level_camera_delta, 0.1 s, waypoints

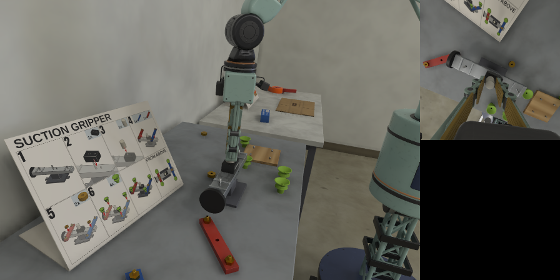R 87 347 769, 0 100 0, 4 0 100, 36. Base. Camera 500, 2 38 92, 100 -6 0

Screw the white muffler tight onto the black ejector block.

R500500500500477500500 B500500500
